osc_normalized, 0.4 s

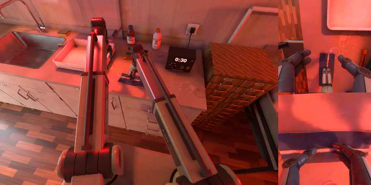R 611 159 922, -1 1 -100, -1 100 1, 41, tips 0 -29 145, 12 28 146, -12 28 147. L 598 341 1051, 0 0 -100, 100 -3 0, 70, tips 0 44 145, 12 -43 147, -12 -44 146. Camera 31 16 1615, 56 12 -82, 21 -98 0

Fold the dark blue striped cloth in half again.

[-0.003, 0.000, -0.025, 0.000, 0.000, 0.000, 0.36, 0.000, 0.000, 0.000, 0.000, 0.000, 0.000, 0.000, 0.000, 0.000, 0.000, 0.000, 0.000, 0.000, 0.000, 0.000, -0.11, 0.000, 0.000, 0.000, 0.000, 0.000, 0.000, 0.000, 0.000, 0.000]
